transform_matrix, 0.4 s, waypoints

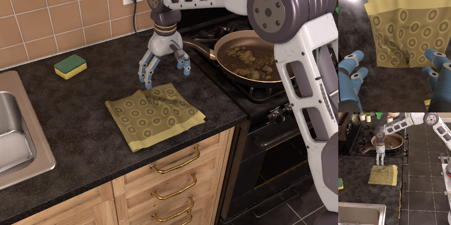R 917 55 127, 0 -1 -100, -1 100 -1, 112, tips 18 -64 147, 18 63 146, -18 64 146, -18 -63 147. Base. Camera 196 469 772, 62 -37 -69, -50 -87 2
matrix: -1.000 -0.011 0.004 0.917 -0.011 1.000 -0.005 0.055 -0.004 -0.005 -1.000 0.127; gripper: 0.112; thumb: 0.018 -0.064 0.147; index: 0.018 0.063 0.146; middle: -0.018 0.064 0.146; ring: -0.018 -0.063 0.147
base: 0.000 0.000 0.000

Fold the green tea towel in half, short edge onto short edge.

matrix: -0.948 -0.317 0.004 0.937 -0.318 0.948 -0.004 0.055 -0.003 -0.005 -1.000 0.106; gripper: 0.085; thumb: 0.018 -0.051 0.147; index: 0.018 0.050 0.146; middle: -0.018 0.050 0.146; ring: -0.018 -0.048 0.147
base: 0.000 -0.001 0.000
